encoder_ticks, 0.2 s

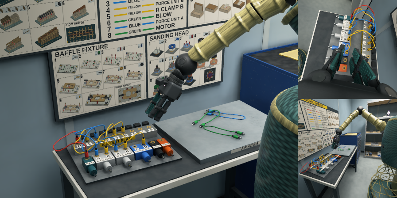R joints 135 24 29 106 -12 -22 122, 776 -44 184, 21 54 -81, 94 -35 0, 25. Torso joints 535. Base. Camera -415 922 931, 72 -57 -41, -63 -78 -2
3578,2325,2382,3254,1916,1796,3434,25,535,0,0,2048

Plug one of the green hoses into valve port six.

3550,2355,2418,3211,1870,1687,3369,25,535,0,0,2048
